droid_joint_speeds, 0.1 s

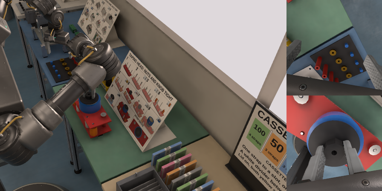R joints 114 -11 -104 96 -70 22 -32, 426 72 157, 0 0 -100, 76 -65 0, 32. L joints 143 52 -128 133 -74 26 -149, 384 352 232, 0 0 -100, -72 69 0, 110. Torso joints 696. Camera 105 -903 1064, 40 63 -66, 87 -49 6

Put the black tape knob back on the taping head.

[-0.04, 0.00, 0.02, -0.01, -0.02, -0.04, 2.09, 1.00, -0.02, 0.00, -0.01, 0.00, 0.01, -0.03, 0.00, 0.00, 0.009]
